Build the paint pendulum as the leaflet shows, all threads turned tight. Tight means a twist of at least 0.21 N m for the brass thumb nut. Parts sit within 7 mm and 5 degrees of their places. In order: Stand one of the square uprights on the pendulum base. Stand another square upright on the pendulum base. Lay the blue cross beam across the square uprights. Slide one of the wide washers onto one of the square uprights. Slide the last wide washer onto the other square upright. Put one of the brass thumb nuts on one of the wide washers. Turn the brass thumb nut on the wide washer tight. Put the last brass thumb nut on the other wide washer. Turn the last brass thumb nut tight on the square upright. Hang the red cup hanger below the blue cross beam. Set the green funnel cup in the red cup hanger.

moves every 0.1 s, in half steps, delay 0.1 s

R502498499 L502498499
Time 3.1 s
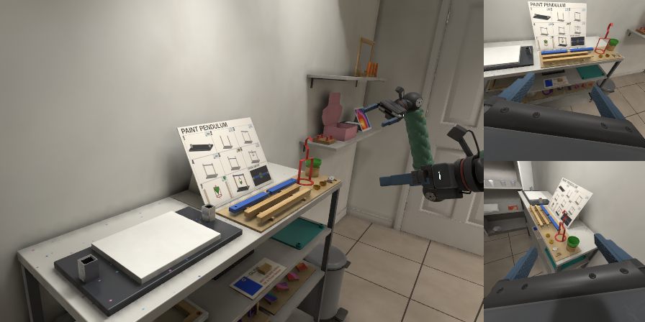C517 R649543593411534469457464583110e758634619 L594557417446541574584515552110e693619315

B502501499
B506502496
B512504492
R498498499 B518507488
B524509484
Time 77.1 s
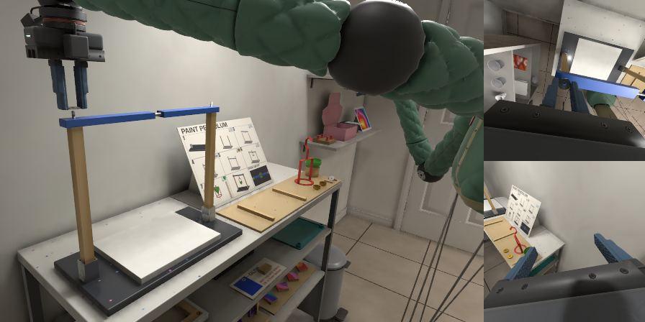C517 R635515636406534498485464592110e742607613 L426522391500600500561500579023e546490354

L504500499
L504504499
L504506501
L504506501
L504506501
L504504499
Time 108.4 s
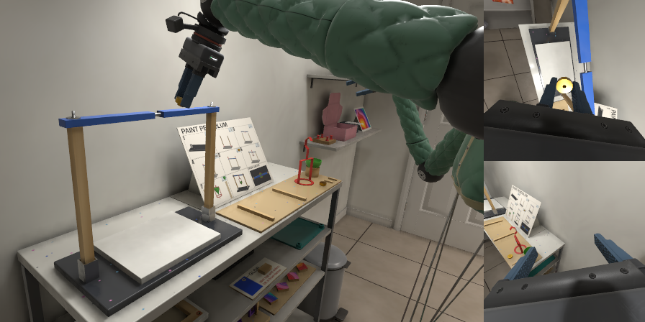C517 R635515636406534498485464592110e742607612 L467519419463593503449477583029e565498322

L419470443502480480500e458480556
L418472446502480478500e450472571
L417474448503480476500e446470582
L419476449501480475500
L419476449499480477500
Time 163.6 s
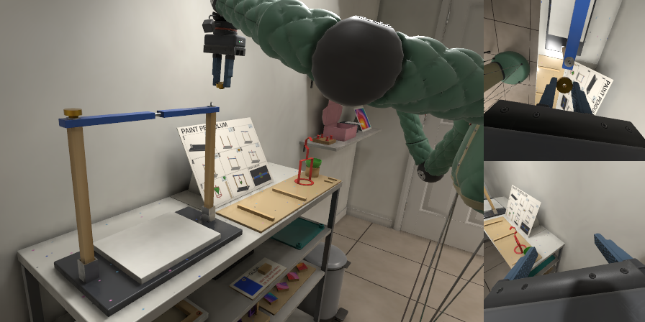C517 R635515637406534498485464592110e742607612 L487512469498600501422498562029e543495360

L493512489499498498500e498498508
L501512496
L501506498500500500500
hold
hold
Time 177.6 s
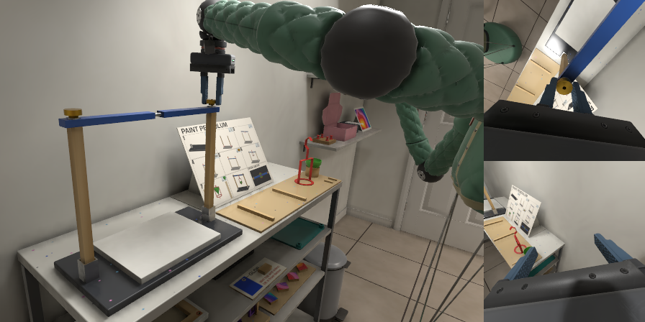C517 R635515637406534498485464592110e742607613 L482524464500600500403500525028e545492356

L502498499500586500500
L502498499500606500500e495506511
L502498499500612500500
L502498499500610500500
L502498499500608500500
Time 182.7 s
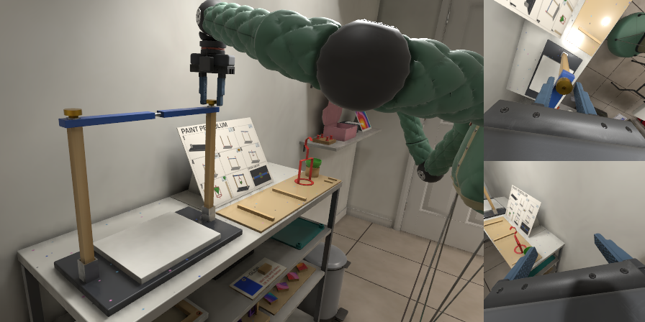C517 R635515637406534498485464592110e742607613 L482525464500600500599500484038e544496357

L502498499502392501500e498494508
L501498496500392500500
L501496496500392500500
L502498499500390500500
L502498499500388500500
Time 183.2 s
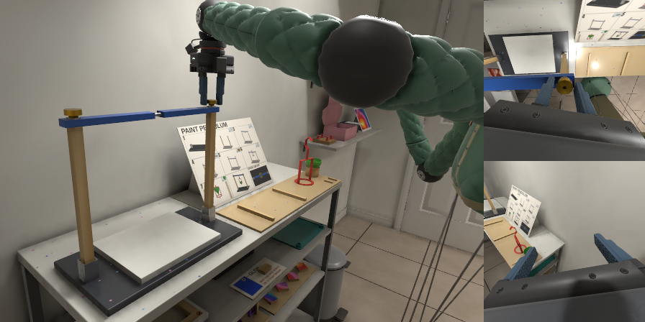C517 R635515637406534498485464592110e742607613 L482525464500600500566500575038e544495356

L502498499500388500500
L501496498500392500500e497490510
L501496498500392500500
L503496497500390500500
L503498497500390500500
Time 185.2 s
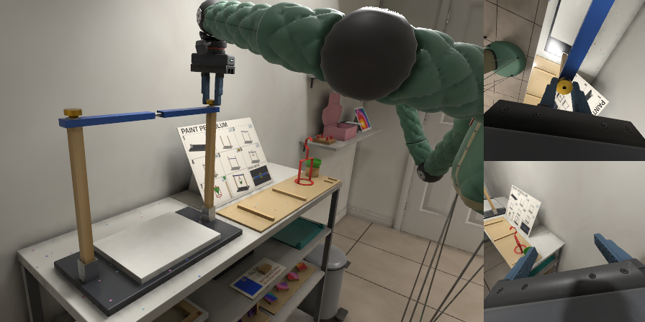C517 R635515636406534498485464592110e742607613 L482525464500600500423500563027e544493356

L503498497500608500500
L503498497500608500500
L502498499500610500500
L501498498500604500500
L502498499500580500500e494502513
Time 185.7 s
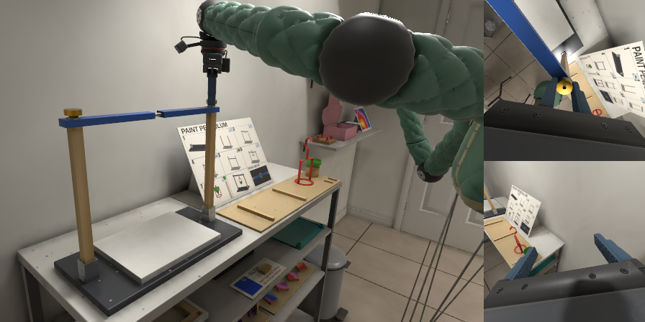C517 R635515637406534498485464592110e742607613 L482525464500600500502500600027e544495356

L502498499500554500500
L502498499500540500500
L502498499500536500500
L502498499500536500500
L502498499500536500500
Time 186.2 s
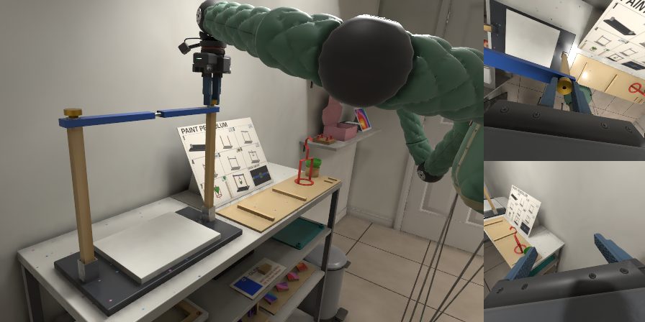C517 R635515636406534498485464592110e742607613 L482525464500600500554500584027e544495356

L502498499500536500500
L502498499500536500500
L502498499500536500500
L503498497500534500500
L503498497500536500500
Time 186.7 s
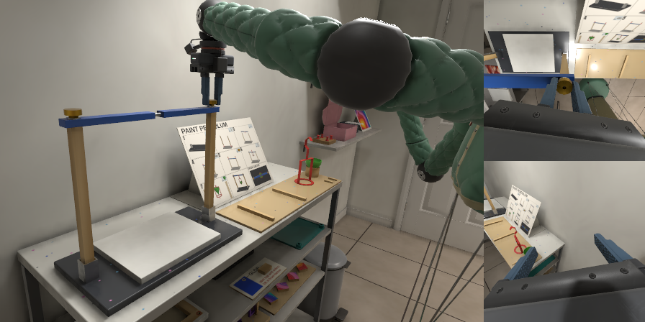C517 R635515636406534498485464592110e742607613 L482525464500600500579500561027e544496357

L501498498500542500500e494500513
L501498498500566500500
L502498499500594500500
L503498497500606500500
L502498499500608500500e494502515
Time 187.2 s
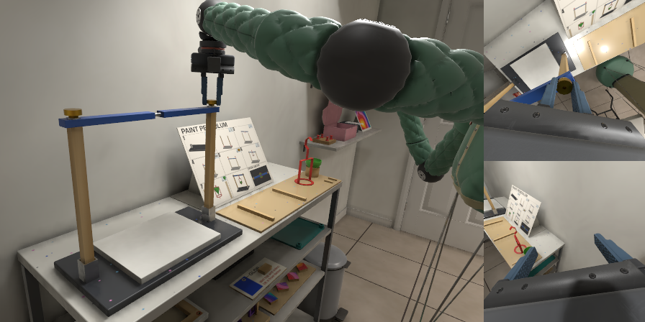C517 R635515637406534498485464592110e742607612 L482525464500600500600500510027e544496357

L502498499500608500500
L502498499500610500500
L502498499500608500500
L502498499500610500500e494504513
L503498497500610500500
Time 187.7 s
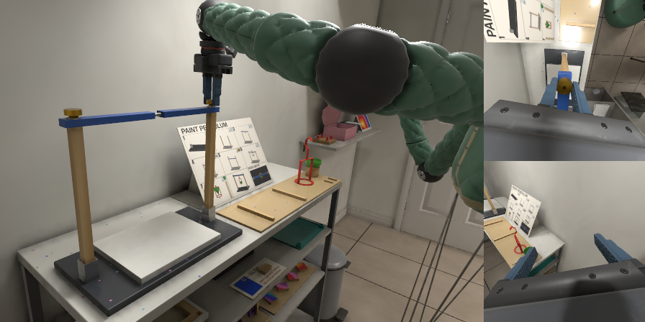C517 R635515636406534498485464592110e742607612 L482525464500600500552500415027e544497357

L503498497500610500500
L501498498500608500500
L501498498500610500500e494500515
L502498499500610500500
L503498497500604500500
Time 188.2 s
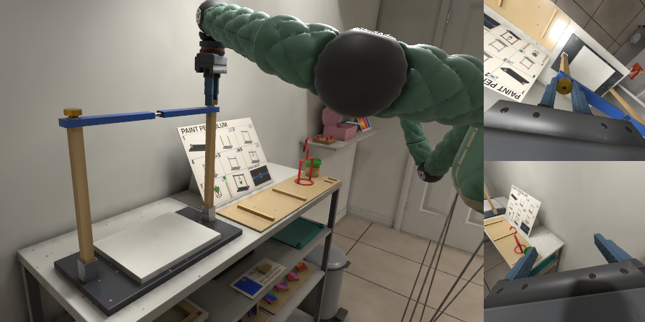C517 R635515637406534498485464592110e742607613 L482525464500600500455500411027e544498357

L502498499500566500500
L501498498500524500500
hold
hold
L503498497500500500511
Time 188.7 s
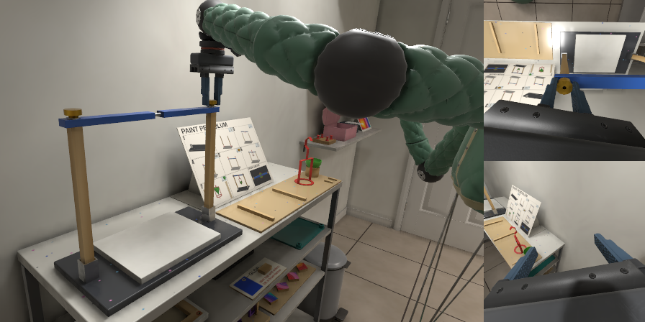C517 R635515637406534498485464592110e742607613 L482525464500600500424500435027e543499357

hold
hold
hold
L502498499500492500500
L502498499500454500500
L502498499500414500500
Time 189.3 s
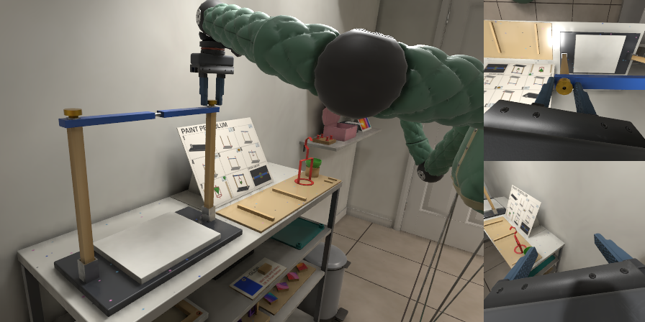C517 R635515637406534498485464592110e742607613 L482525464500600500425500434038e543499357

L501496498500396500500e498496508
L501496498500390500500
L503496497500392500500
L502498499500392500500
L501498498499390502500e498494508
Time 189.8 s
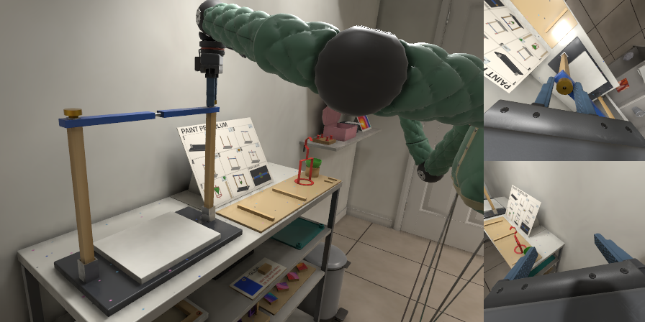C517 R635515637406534498485464592110e742607613 L482525464500600500507500400038e544498357

L501498498499390502500
L503496497502390501500
L503498497502390501500
L501498496500392500500
L502498499500392500500e494496515
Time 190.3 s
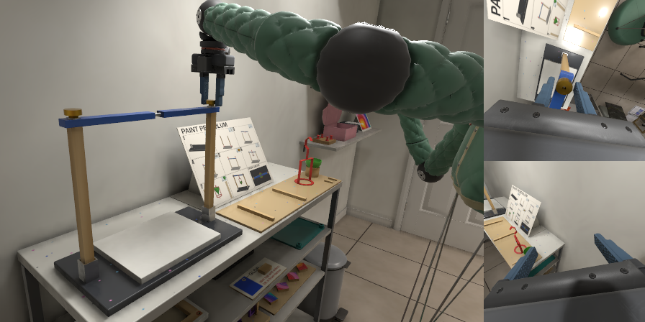C517 R635515637406534498485464592110e742607612 L482525464500600500593500464038e544497357

L502498499500390500500
L502496499500390500500
L502496499500392500500e497496510
L502496499500392500500
L501496496500392500500
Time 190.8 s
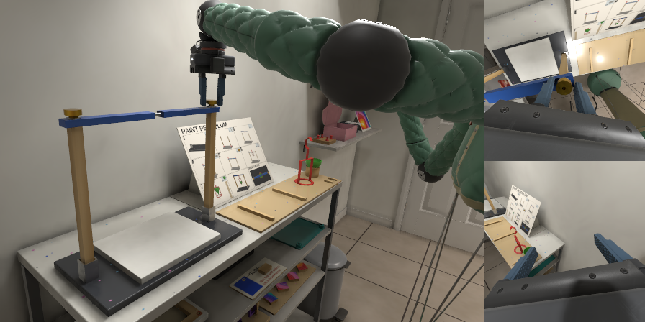C517 R635515637406534498485464592110e742607613 L482525464500600500579500561038e544495357

L501498498500390500500
L502498499500390500500e498494508
L502498499500388500500
L503496497499390502500
L501498496499392502500
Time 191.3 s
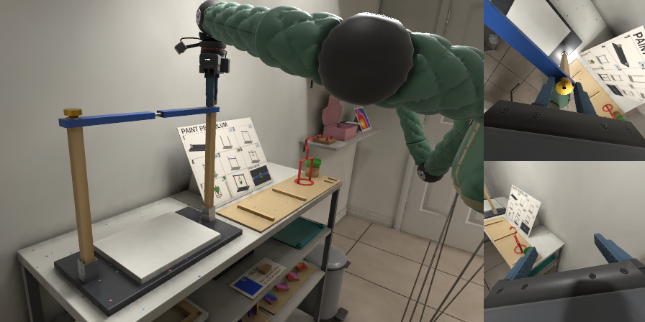C517 R635515637406534498485464592110e742607612 L482525464500600500489500599038e544494356

L501498498500390500500e497494510
L502498499502392501500
L502496499500388500500
L503496497500396500500
L501498498500434500500
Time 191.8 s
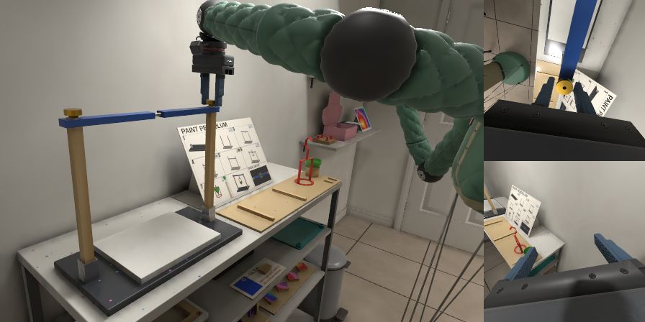C517 R635515637406534498485464592110e742607613 L482525464500600500409500542038e545493356

L501498498
hold
L503496497500500500478
hold
hold
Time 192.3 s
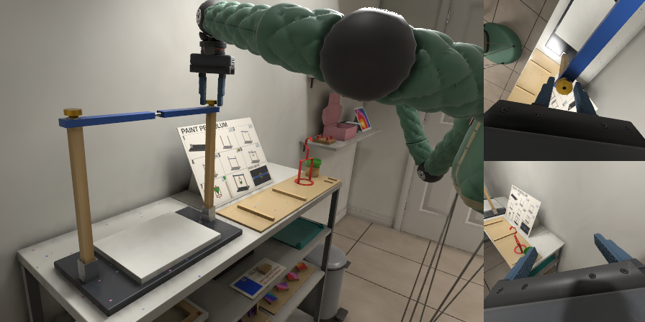C517 R635515637406534498485464592110e742607613 L482525464500600500403500525030e545493356

L502498499
L502498499500508500500
L502498499500546500500
L502498499500586500500e494502513
L502498499500606500500
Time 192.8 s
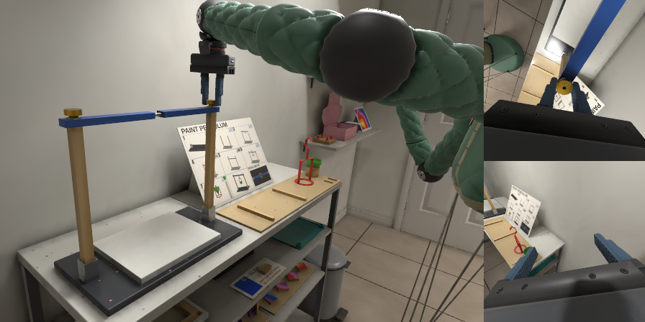C517 R635515636406534498485464592110e742607613 L482525464500600500411500547028e545493356

L502498499500608500500
L502498499500608500500
L502498499500610500500e495506511
L502498499500612500500
L502498499500610500500
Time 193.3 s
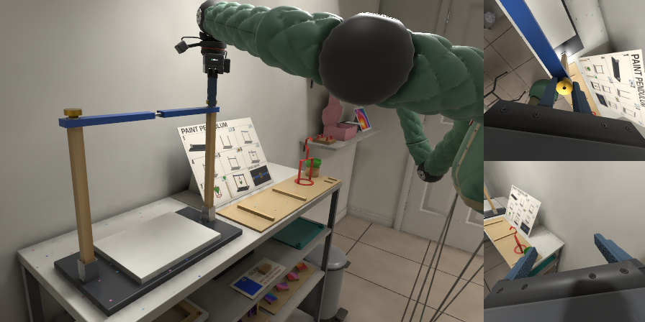C517 R635515636406534498485464592110e742607613 L482525464500600500493500600028e544494356

L502498499500610500500
L502498499500604500500e494504513
L502498499500580500500
L503498497500554500500
L503498497500540500500
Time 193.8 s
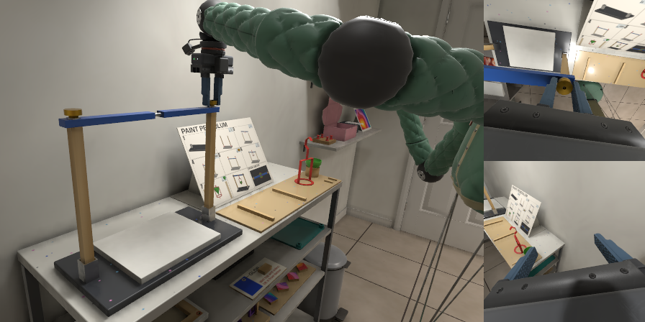C517 R635515637406534498485464592110e742607613 L482525464500600500575500567028e544495356

L501498498500536500500
L501498498500536500500
L502498499500540500500
L503498497500566500500
L503498497500594500500e494502513
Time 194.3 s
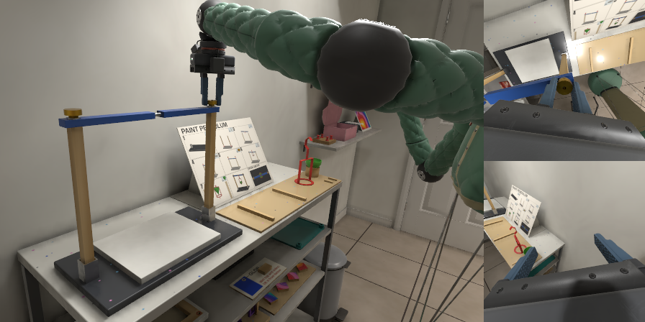C517 R635515637406534498485464592110e742607613 L482525464500600500593500537028e544496356

L501498498500608500500
L501498498500610500500
L502498499500608500500
L503500497500610500500e495504511
L503500497500610500500
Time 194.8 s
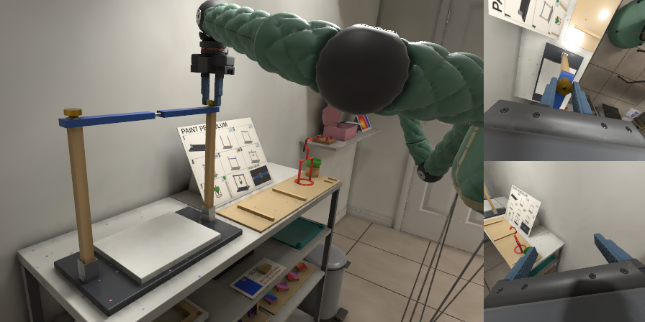C517 R635515637406534498485464592110e742607613 L482525464500600500582500442028e544497357

L503500497500610500500
L501500498500610500500
L501500498500610500500e494506513
L501500498500610500500
L502500499500612500500
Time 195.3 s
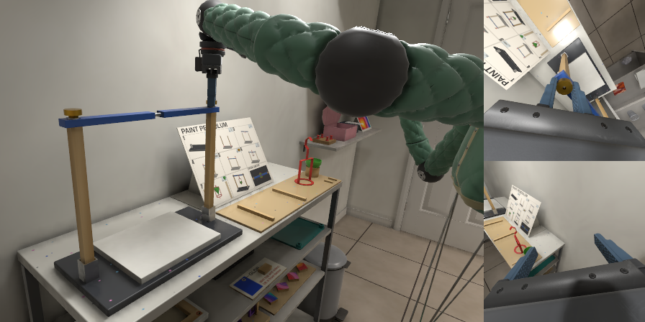C517 R635515637406534498485464592110e742607612 L482525464500600500493500400028e544498357

L502500499500610500500e494506513
L502500499500602500500
L501500498500564500500
L501500498500524500500
hold
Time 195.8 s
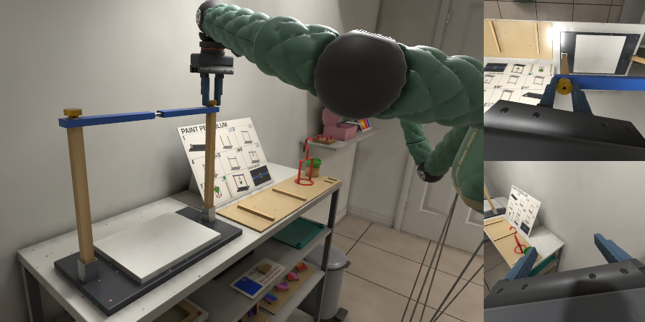C517 R635515637406534498485464592110e742607613 L482525464500600500424500435028e543499357

hold
L503500497500500500510
hold
hold
hold
L502496499500492500500
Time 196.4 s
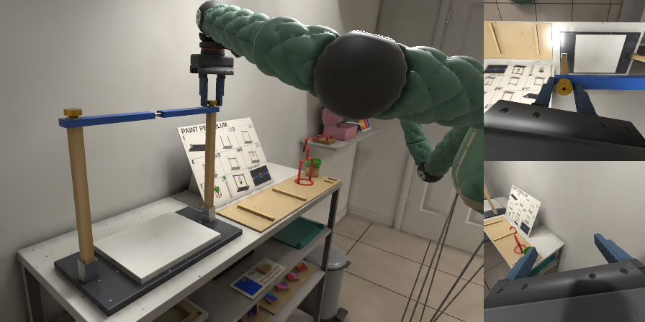C517 R635515637406534498485464592110e742607613 L482526464500600500423500436038e543499357

L502496499500454500500
L502496499500414500500e498494508
L501498498500394500500
L501496498499390502500
L502496499499390502500
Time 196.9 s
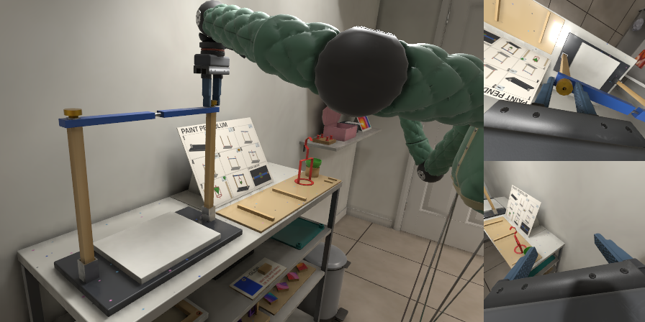C517 R635515637406534498485464592110e742607613 L482525464501600500467500406038e544498357

L502496499502390501500
L503498497502390501500e498494508
L501498496500390500500
L501496496500390500500
L502496499500392500500
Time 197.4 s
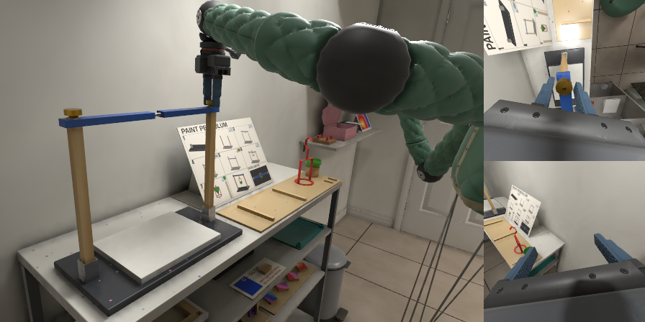C517 R635515636406534498485464592110e742607613 L482525464500600500571500430038e544497357

L502498499500390500500
L502498499500390500500e494498513
L501498496500390500500
L503496497502390501500
L502498499502392501500e498494508
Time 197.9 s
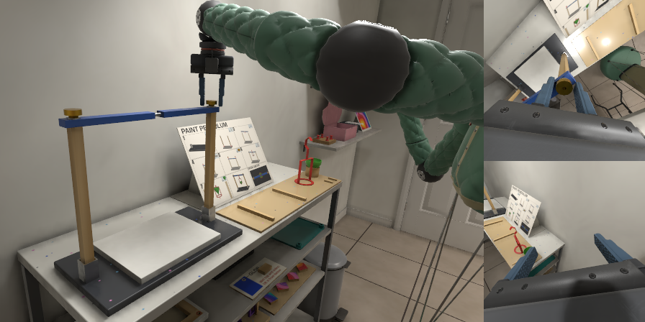C517 R635515637406534498485464592110e742607613 L482525464500600500599500515038e544496357

L502496499500390500500
L501496498500390500500
L501498498500388500500
L502498499500392500500
L502498499500390500500e494496515
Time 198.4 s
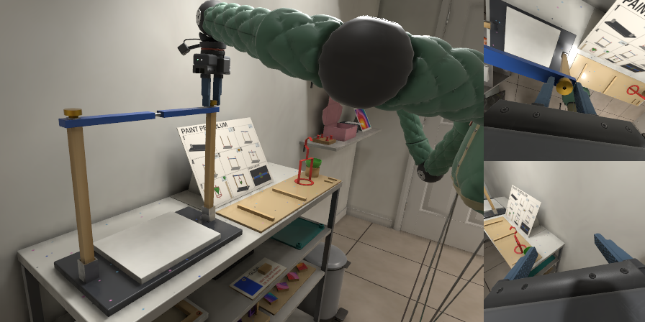C517 R635515637406534498485464592110e742607613 L482525464500600500539500592038e544495356

L503498497500392500500
L503496497500390500500
L502498499500392500500e497492512
L501498498500390500500
L501496498500390500500
